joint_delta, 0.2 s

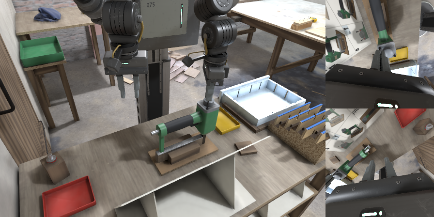R joints 128 24 -125 93 -71 34 -12, 557 -247 328, 0 0 -100, -25 -97 0, 28. L joints 116 -4 -115 75 -70 32 59, 564 12 268, 0 0 -100, -94 33 0, 3. Torso joints 755. Base. Camera 1093 -322 687, -75 25 -61, 31 95 1

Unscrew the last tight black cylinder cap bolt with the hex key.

L495501508494489495797497 B500500500
